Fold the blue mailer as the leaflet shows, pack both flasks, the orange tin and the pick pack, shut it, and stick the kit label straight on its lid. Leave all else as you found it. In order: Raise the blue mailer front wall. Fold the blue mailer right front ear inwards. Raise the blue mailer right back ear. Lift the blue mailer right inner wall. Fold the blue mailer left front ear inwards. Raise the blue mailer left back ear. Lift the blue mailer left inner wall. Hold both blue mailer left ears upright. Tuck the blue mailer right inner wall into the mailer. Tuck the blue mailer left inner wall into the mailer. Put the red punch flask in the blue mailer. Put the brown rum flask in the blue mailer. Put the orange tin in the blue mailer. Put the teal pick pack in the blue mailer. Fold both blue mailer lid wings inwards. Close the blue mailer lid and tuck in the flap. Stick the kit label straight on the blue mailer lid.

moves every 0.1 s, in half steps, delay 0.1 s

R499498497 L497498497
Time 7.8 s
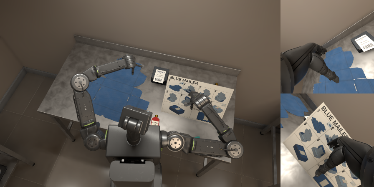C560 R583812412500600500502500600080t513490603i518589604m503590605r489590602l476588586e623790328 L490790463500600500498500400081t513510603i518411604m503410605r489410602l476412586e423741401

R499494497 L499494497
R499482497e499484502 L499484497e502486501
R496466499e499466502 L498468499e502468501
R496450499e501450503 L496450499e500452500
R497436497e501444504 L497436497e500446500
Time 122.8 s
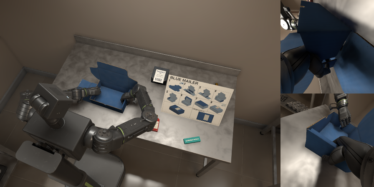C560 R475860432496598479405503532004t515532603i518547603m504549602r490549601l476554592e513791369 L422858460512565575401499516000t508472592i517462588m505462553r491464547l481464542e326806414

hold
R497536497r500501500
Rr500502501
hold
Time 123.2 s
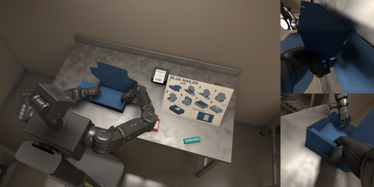C560 R475860432496598480405503532004t516531603i518547603m504549602r490549601l476554592e513791369 L422858460512565575401499516000t508472592i517462588m505462553r491464547l481464542e326806414

Rr500499500
Rt501526487i499492497m500502501r500501500
Rt499518493i499496499m499504502
Rt499513496i500499500m499506502
R498536495t498510497i500501500
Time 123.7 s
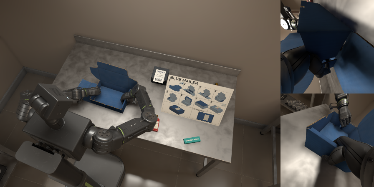C560 R475860432496598480405502533007t516530603i517547603m504552603r490551602l476554592e513791369 L422858460512565575401499517000t508472592i517462588m505462553r491464547l481464542e326806414

Rt498508498i500503501m500504501
R500534494t498507498i500504501
Rt498506498m500502501
Rt498506499i500503501r500501500
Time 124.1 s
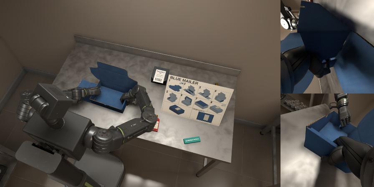C560 R475861432495598482406501533014t515527604i517550604m503557604r490551602l476554592e513792369 L421858460512565575401499516000t508472592i517462588m505462553r491464547l481464542e326806414

Rt498505499
Rt498505499m500502500
Ri500501500
R503502503500500500500t498505499 L503502503500500500500
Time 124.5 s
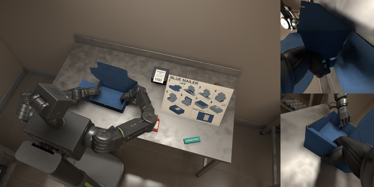C560 R475861432495598482406501534016t515526605i517553605m503557604r490552602l476554592e513792368 L421858460512565575401499516000t508472592i517462588m505462553r491464547l481464542e326806414

Rm500501501
hold
hold
hold
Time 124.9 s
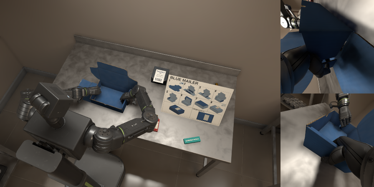C560 R475861433496599484406501533016t515527605i517553605m503558605r490552602l477554592e514792368 L422858461512567573401499516000t508472592i517462588m505462553r491464547l481464542e326805415

R498518489489502507500 L499502497
R497532484483502511500
R498534482t499504499
hold
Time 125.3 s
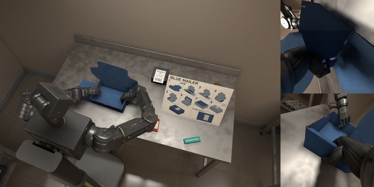C560 R475861433493598481406500534017t512525605i517553605m503558605r490552602l476554592e513792368 L422858461512566574401500516000t508472592i517462588m505462553r491464547l481464542e326805414

hold
R503534486
R503534486488502504500
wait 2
L504494501490500503500t505486492i501507495
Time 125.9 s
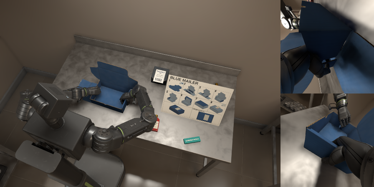C560 R475861432493598480406500534018t512525605i517553605m503558605r490552602l476554592e513792369 L422858461512566574401500516000t508472592i517462588m505462553r491464547l481464542e326805415

L506484502482502504500t501500500i500501500
L505466504482502504500t500501500i500499500
L505452504t501501500i500499501
L503442503486500503500t500501499i500498501
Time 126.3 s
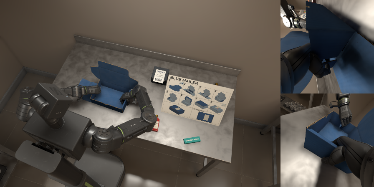C560 R475861432492598480406499534018t512525605i517553605m503559604r490552602l476554592e513792368 L422855461512572568401500517000t508474593i517462588m505462553r491464547l481464542e326800420

L502438501479500505500t500503499i500497501
L499442502468500507500t502506499i498488501m500501503r500501503l500501503
L495450502459500506500t503509499i497483502m500501506
Rr500501500 L483458506456500503500t503512501i497481502m500501506r500501506
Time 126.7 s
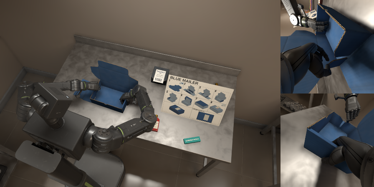C560 R475861432493598480406500534018t512525605i517553605m503558605r490552602l476554592e513792368 L422845461510581558401499517008t509479591i516453590m505463555r491465548l481465544e325790426

L467468509454502498500t501510500i498485501m500500505r500501504l501502504
L449476518456502492500t502504499m500500504r500500503l501501503
L436484523456502486500t501499499r500500502
L428488527457500484500t501498499l500500501
